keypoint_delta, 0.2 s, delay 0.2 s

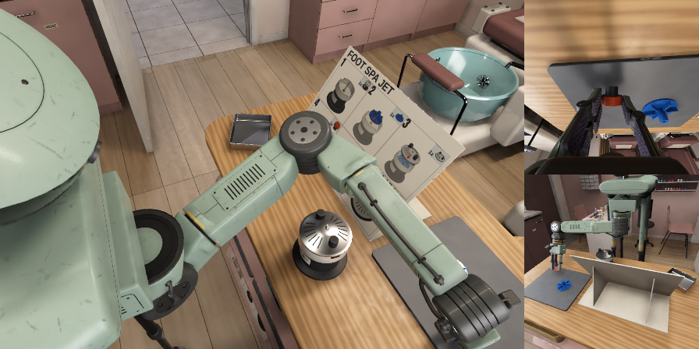R 388 698 205, 43 89 15, -32 0 95, 32. Base. Camera 752, 0 76 65, 100 0 0

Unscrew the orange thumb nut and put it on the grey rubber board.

R467523489557455525561455514 B500500500
